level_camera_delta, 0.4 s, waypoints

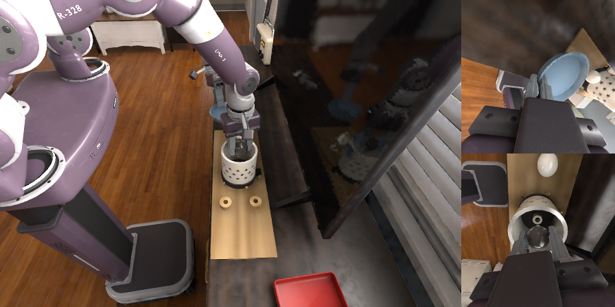R 22 478 456, 1 100 0, 94 -1 34, 40. L -49 542 766, 17 91 -38, 38 -41 -83, 7. Base. Camera 1540, -1 74 67, 100 1 0

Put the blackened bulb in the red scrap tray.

R515453455504510500496 L500499500500500500498 B500500500
